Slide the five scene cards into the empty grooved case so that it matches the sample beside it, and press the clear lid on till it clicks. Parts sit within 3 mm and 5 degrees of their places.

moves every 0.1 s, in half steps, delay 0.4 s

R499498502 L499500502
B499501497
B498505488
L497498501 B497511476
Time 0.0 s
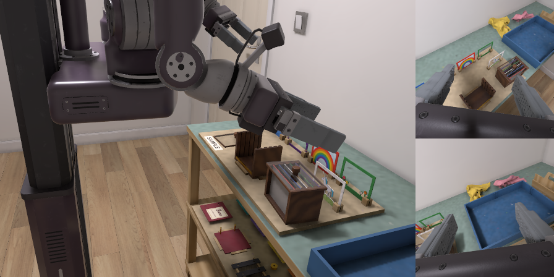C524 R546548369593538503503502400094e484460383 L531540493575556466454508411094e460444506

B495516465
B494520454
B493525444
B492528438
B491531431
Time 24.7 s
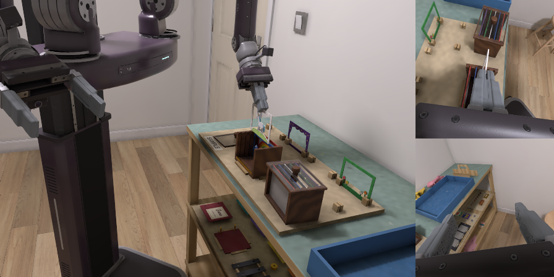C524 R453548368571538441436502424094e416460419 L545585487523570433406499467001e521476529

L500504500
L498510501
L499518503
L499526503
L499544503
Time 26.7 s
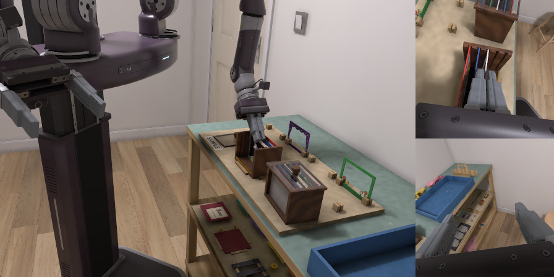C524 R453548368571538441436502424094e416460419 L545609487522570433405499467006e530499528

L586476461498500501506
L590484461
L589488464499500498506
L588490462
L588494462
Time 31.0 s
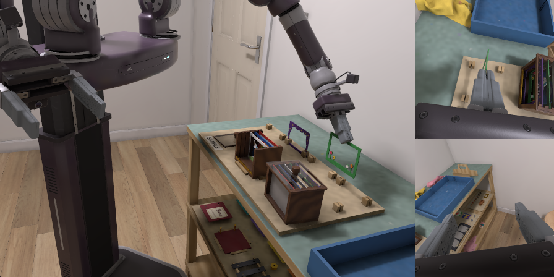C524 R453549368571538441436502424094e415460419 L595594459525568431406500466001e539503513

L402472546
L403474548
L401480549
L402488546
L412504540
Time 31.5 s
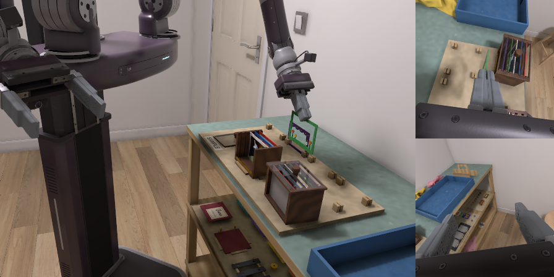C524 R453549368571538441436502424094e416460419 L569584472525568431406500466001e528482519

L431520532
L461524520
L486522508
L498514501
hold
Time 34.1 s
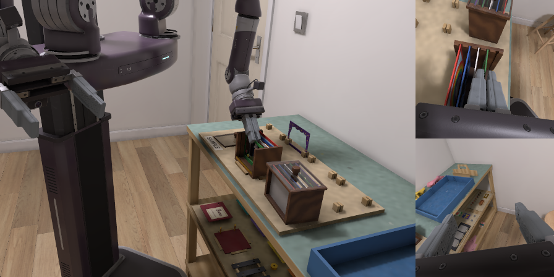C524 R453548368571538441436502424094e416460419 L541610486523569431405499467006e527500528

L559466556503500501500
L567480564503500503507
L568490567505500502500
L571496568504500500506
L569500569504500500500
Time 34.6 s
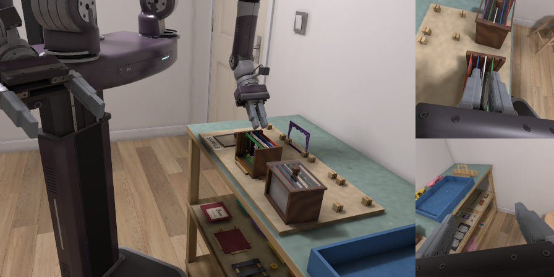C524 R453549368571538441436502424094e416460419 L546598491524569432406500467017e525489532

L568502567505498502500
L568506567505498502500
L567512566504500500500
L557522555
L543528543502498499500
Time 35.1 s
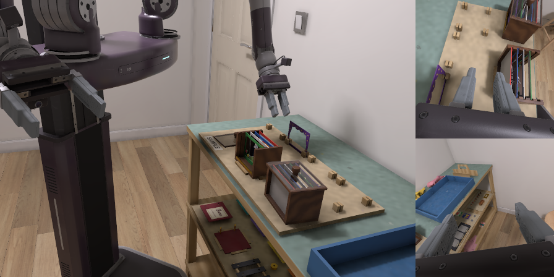C524 R453548368571538441436502424094e416460419 L566596509522572434405499468030e530488545

L524524523
L507516506
L497508499
hold
hold
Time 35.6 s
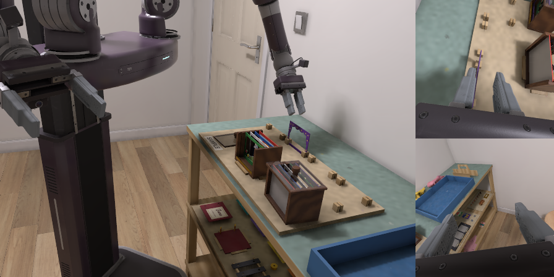C524 R453548368571538441436502423094e416460419 L583601524521574436406499467030e535498554

hold
hold
hold
L499498498
hold
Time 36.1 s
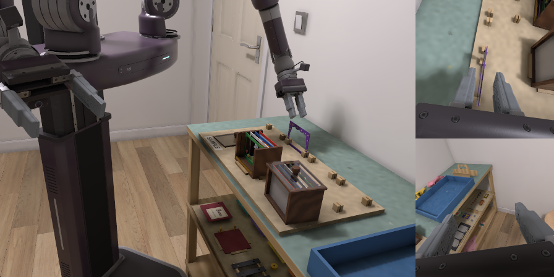C524 R453548368571538441436502424094e416460419 L583603525522574436406499467030e536500555

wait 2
L505518485500500500487
L510536472500500500482
L508538473
L505532481499500498500
L501518491
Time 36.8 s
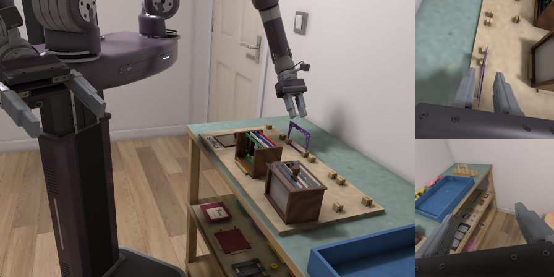C524 R453548368571538441436502424094e416460419 L584603525522574436406499467030e536500554

L497504499
hold
L498498501500500500488
hold
hold
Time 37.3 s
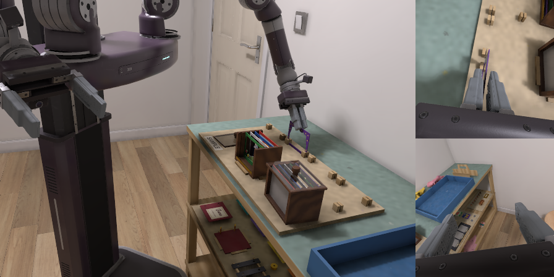C524 R453548368571538441436502424094e416460419 L586612519522574436406499467012e538509551

hold
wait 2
L497468499
L494440496
L474430483
L451430464
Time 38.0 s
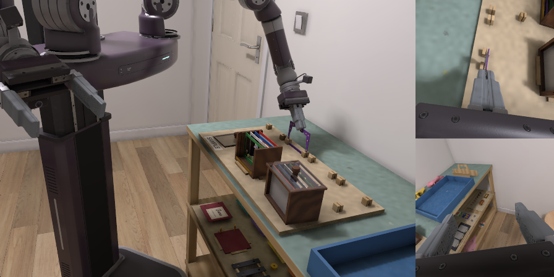C524 R453548368571538441436502424094e416460419 L586612519522574436406499467001e538509551

L435438451
L426448444
L420456442
L420460442
L418464440
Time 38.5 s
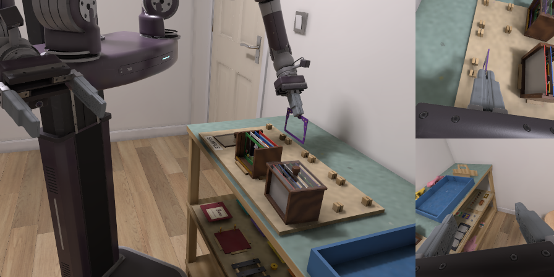C524 R453548368571538441435502424094e416460419 L579597514523574436406500466001e535494548

L417468439
L417472439
L418478440
L424492446
L439506456
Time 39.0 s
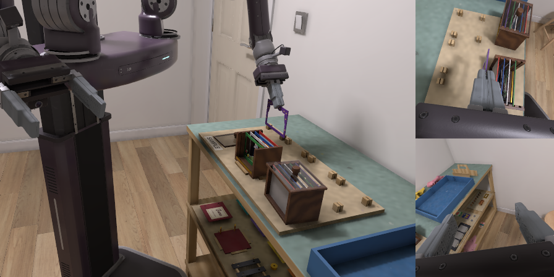C524 R453548368571538441435502424094e416460419 L557586499523574437406500466001e524478538

L464516474
L489520494
hold
L501502502
hold
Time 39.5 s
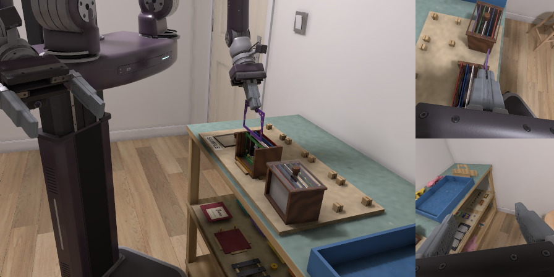C524 R452548368571538441435502424094e416460419 L538583485522574437406500466001e513472526

hold
L498504501
L498510501
L499516503
L499526503e518524497
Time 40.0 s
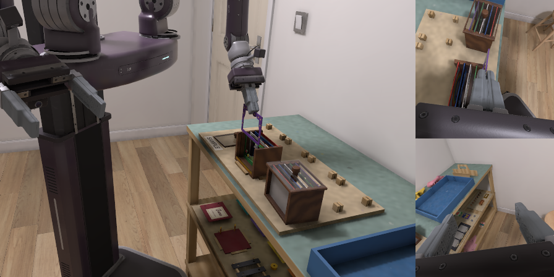C524 R453548368571538441436502424094e416460419 L538586484522574436406499467001e514474525

L501544502e530542494
L500564500
L500572500
L501570502
L499552503
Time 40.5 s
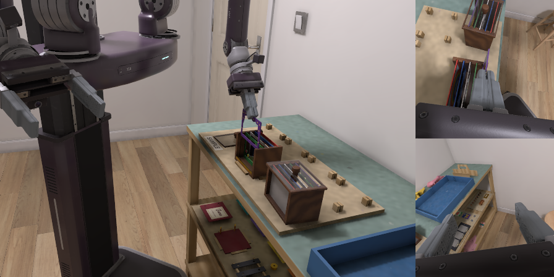C524 R453548368571538441436502424094e416460419 L538591484522574436406499467001e516478524

L499532503499500498514
L498516501499500498507
hold
hold
hold
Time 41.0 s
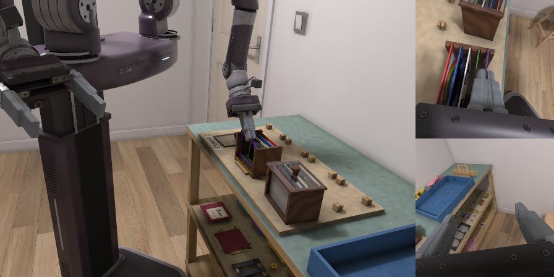C524 R453548368571538441436502424094e416460420 L538608484522574436406499467003e523495523

hold
hold
L498472501
L498448505500498500505
L495450530503490501500
L493464557503480501509
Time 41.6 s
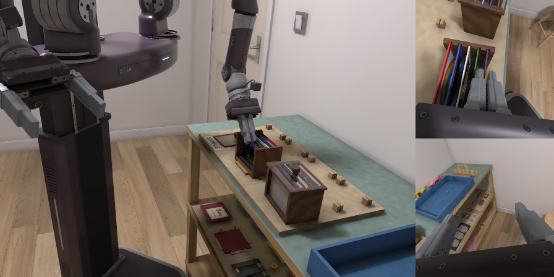C524 R453548368571538441436502424094e416460419 L537610484522573436406500467007e524498523

L491482573501472504500
L492500577501468504508
L493510578503466503500
L491512579503466503509
Re499500498 L491514579503464503500e473510552
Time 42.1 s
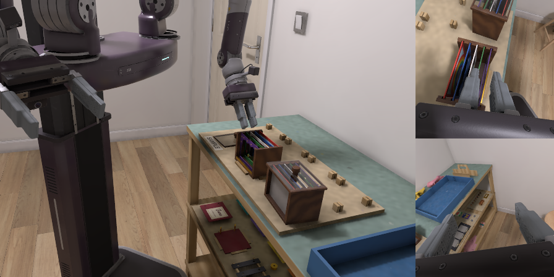C524 R453549368571538441436502424094e416460419 L537599493529574440410500457021e520487528

L491518579505464502504
L489520580505464502500
L489522580503466503500
L491526579503466503500
L492530577505466502500
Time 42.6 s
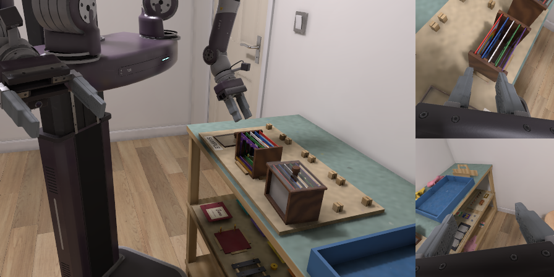C524 R453549368571538441436502424094e416460419 L535602514544577453428498431042e515488543

L491538568505474502500
L490540556503486503500
L493532531
L498522512
Re499500498 L499510503e491510493
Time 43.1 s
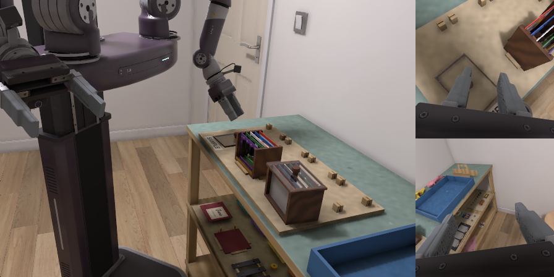C524 R453548368571538441436502424094e416460419 L532610535554579470452500412042e510495557

hold
hold
L498500501500498500500
L500500500
hold
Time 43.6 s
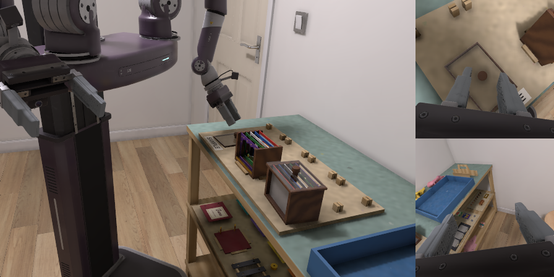C524 R453548368571538441436502424094e416460419 L531616541555579473456500410042e507502564

L502502499500500500496
L507518497
L513534495500500500495
L515538494
L516536496500498500497
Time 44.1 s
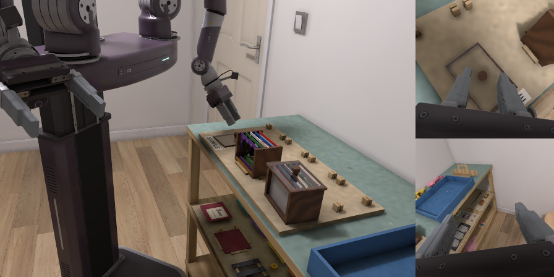C524 R453548368571538441436502424094e416460419 L531616541555579474457500410042e507501563

L511530496
L507522495
L502512499
hold
hold
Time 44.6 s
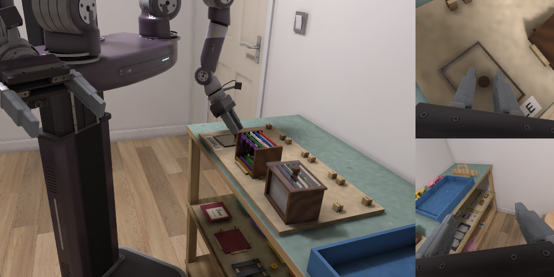C524 R453548368571538441436502424094e416460419 L535626540555579473457500410030e510510561

L500498500500500500470
hold
hold
hold
hold
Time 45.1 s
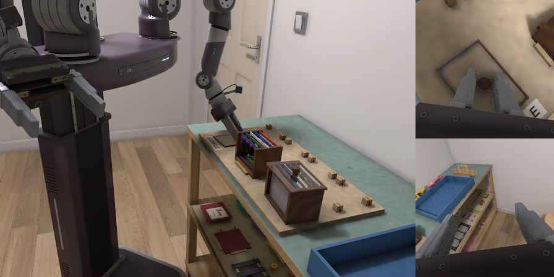C524 R453548368571538441436502424094e416460419 L535628539555579474457500410028e511513560

hold
L500478500
L500458500500502500500
L498446494500512500500
L498442490500524500500
L500446485498532501500
L501454480498534501500
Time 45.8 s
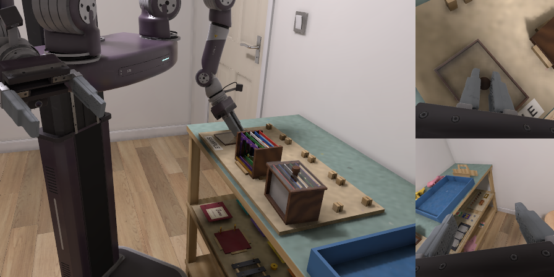C524 R453548368571538441436502424094e416460419 L536625539555579474457500410019e511511560

L502458478498536501500
L503460475498538501500
L502464473498538501500
L502468469498536501500
L503470464498536501500
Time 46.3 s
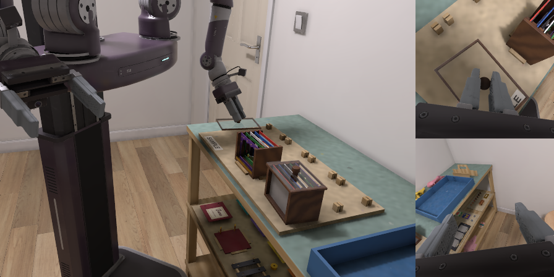C524 R453548368571538441436502424094e416460419 L536611536547580461436500423019e510496561

L504472462498538501500
L504474462498538501500
L506478461498536501500
L505482459498536501500
L505484459498536501500
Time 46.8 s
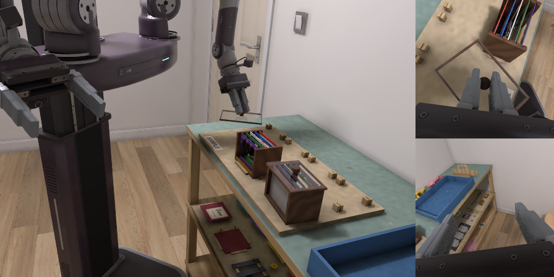C524 R453548368571538441436502424094e416460419 L537602527530580447414499449019e514487557

L505484459498536501500
L505488459498536501500
L507490458498536501500
L508492460498536501500
L506494461500534500500
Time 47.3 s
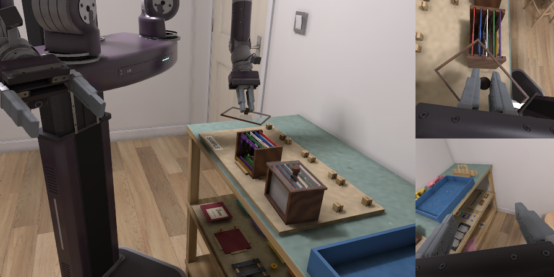C524 R453548368571538441436502424094e416460419 L538596516509579440402498482019e520482550

L506496461500534500500
L508498460498536501500
L508500460498536501500
L506502461498534501500
L507506463498532501500
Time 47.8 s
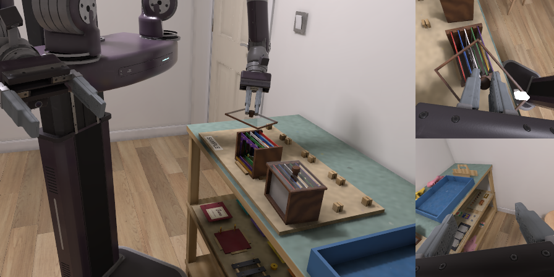C524 R453548368571538441436502424094e416460419 L540595504487579440401497517019e526482540

L511518457500522500500
L512528454499510498500
L508526471
L503518492
hold
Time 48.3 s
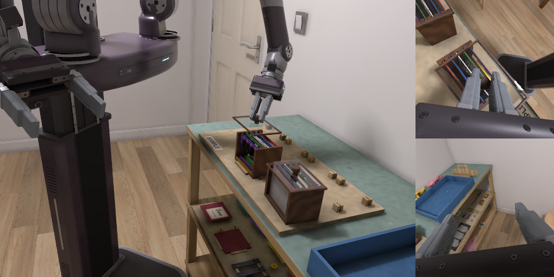C524 R453548368571538441436502424094e416460419 L542596492467578447412496548019e532487529

L497500503500500500500
hold
hold
L500506500
L502514499500498500500
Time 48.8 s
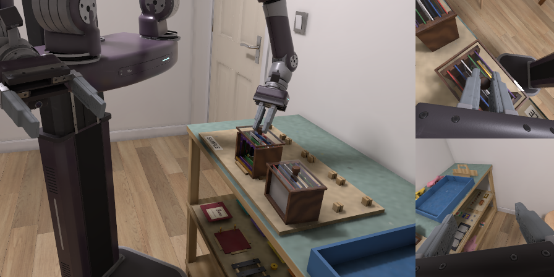C524 R453548368571538441436502424094e416460419 L543602487467578448414497550019e534493524

L501510502
L500502504
L497498503497500499500
L497500503496500500500
L496500501
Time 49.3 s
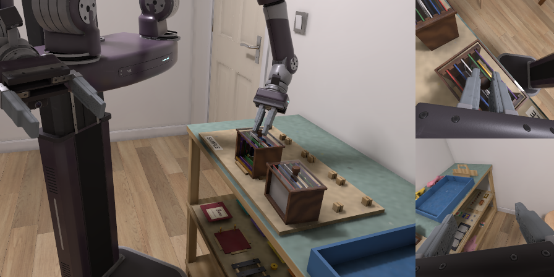C524 R453549368571538441436502424094e416460419 L544604487466578448413496550019e535495523

L496500500
L496500500500500496500
L498502501501500493500
hold
L498498501
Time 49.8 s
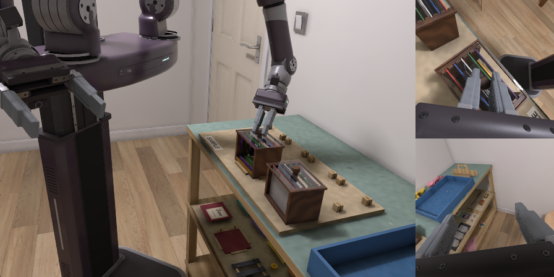C524 R453548368571538441436502424094e416460419 L543604487467577446413497550019e535496524

hold
hold
L498504501
L498508501
L497512499
L497518499
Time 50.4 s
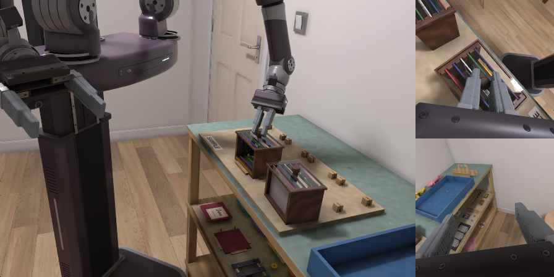C524 R453548368571538441436502424094e416460419 L543605487469579447413499550019e534495524

hold
L497514497
L497506499
L498496501
L498494501
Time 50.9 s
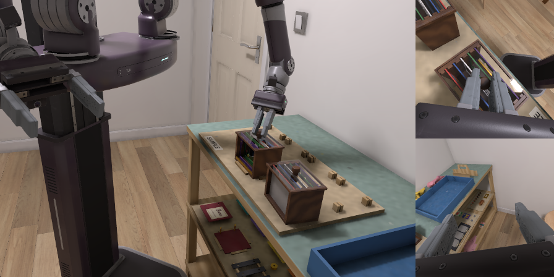C524 R452548368571537441436502424094e416460419 L543605487469578446413500550019e535496524

hold
hold
hold
hold
hold
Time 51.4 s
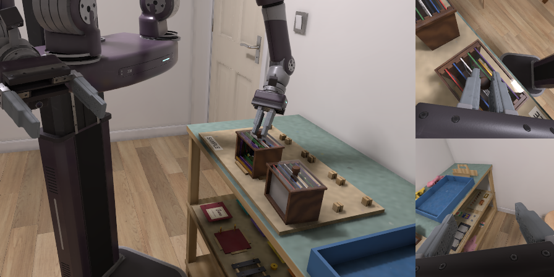C524 R453549368571538441436502424094e416460419 L543605487469579447413499550019e534495524

L500502500500500500517
hold
hold
hold
L499496503500500500506
L502474510
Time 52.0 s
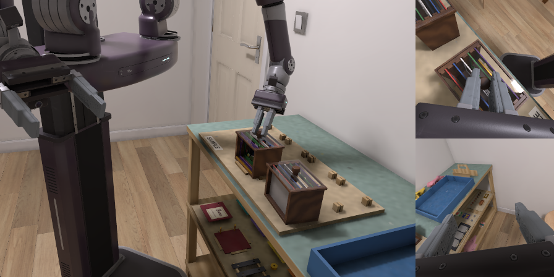C524 R453548368571538441436502424094e416460419 L543605487469579447413499550020e534495524

L507450519500500500508
L512434530
L518428540500500500507
L521432547
L524438549501502502503
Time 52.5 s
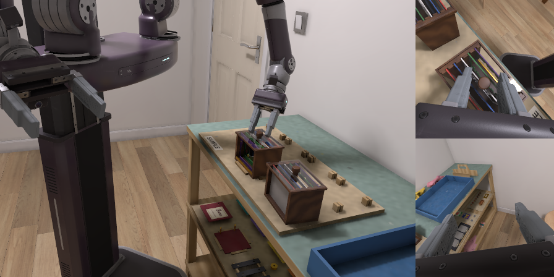C524 R453549368571538441436502424094e416460419 L544603487469579447413499550042e534493524

Re501500502 L521452541e502468525
L515466531500500500500
L507482517
hold
hold
